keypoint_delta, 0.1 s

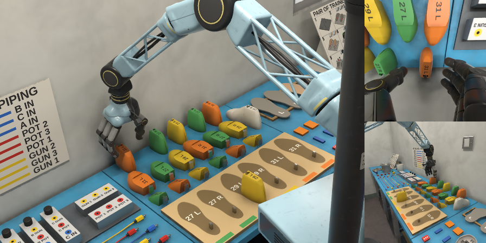R -280 955 1440, -8 99 11, -80 0 -60, 87, tips 0 -56 175, 30 54 178, 0 54 178, -30 54 178. Camera 1067, -5 53 85, 100 9 0

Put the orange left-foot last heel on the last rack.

R498500499503499503496499498t500499500i500500500m500500500r500500500
